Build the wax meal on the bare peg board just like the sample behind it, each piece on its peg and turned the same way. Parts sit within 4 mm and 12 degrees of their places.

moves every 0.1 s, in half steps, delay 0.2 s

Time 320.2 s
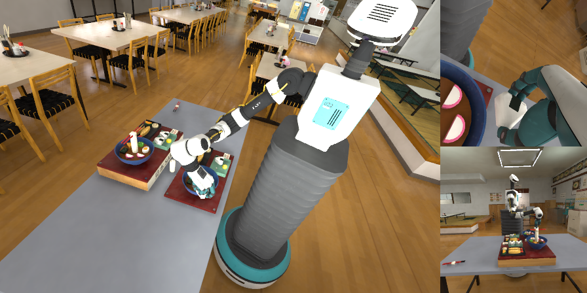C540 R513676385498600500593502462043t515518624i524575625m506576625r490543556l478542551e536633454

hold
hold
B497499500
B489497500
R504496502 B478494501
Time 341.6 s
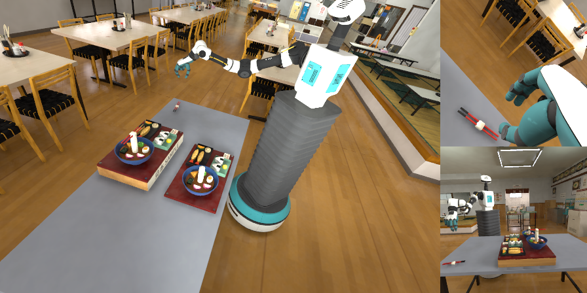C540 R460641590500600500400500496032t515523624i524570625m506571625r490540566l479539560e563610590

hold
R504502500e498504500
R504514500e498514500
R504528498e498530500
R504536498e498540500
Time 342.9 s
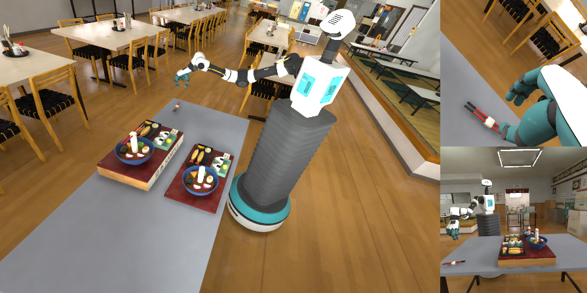C540 R460659590500600500400500496032t515523624i524570625m506571625r490540566l479539560e563628591

R502544498e498548504
R504540498e498546506
R504538500e498544506
R504538500e498544506
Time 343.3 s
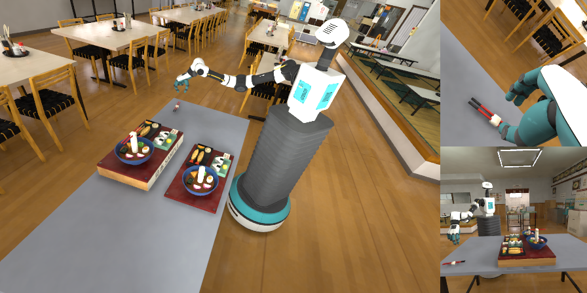C540 R460671590501600500400501496032t515523624i524570625m506571625r490540566l479539560e563640592

R504538498e496544506
R502536498e498544506
R504540500e498544508
R504538500e498544508
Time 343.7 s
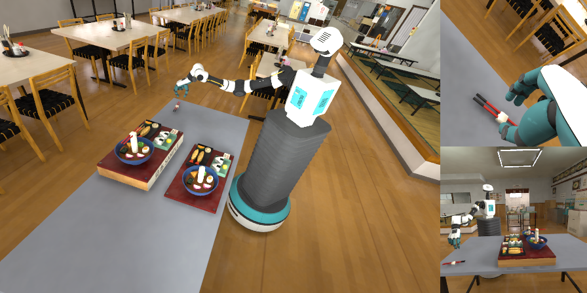C540 R460679590500600500400500496032t515523624i524570625m506571625r490540566l479539560e562650594

R504534500e497542510
R504534500e495542510
R502530498e495540512
R502518500e495534512
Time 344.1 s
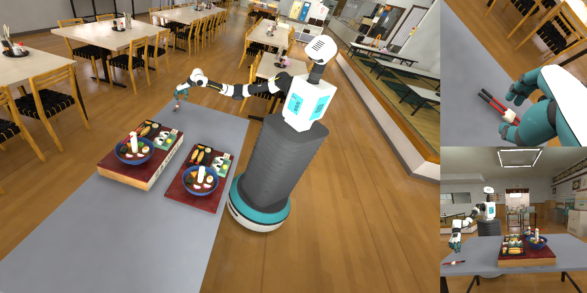C540 R460687590500600500400500496032t515523624i524570625m506571625r490540566l479539560e562659596

hold
hold
hold
hold
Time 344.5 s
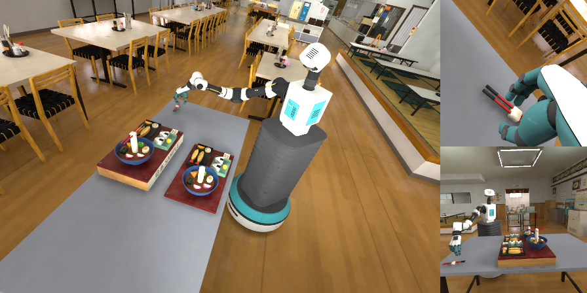C540 R460691590501600500400501496032t515523624i524570625m506571625r490540566l479539560e562663598

R504502498500500500500
hold
R500500500
R496502508500504500500
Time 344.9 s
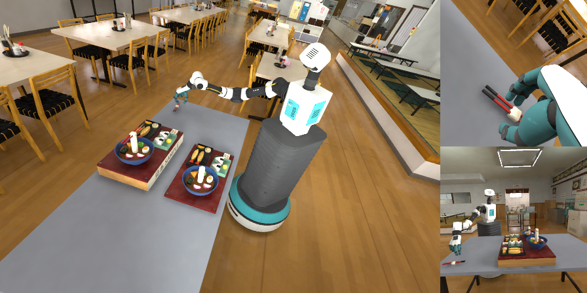C540 R460691590500600500400500496032t515523624i524570625m506571625r490540566l479539560e562663598

R489508517500508500500
R481518527500512502500
R474528535500512502500
R472540537500514500500
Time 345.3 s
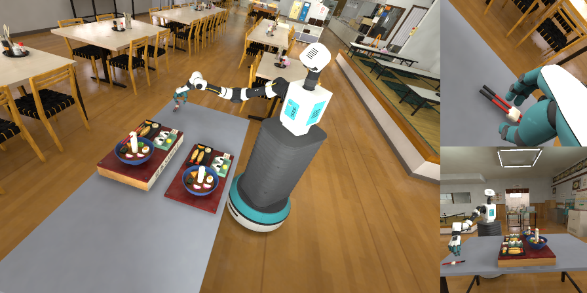C540 R459692592500600500400500498032t515523624i524570625m506571625r490540566l479539560e561663597

R476544533502514500500
R487544519
R495538510502504502500
R502526502
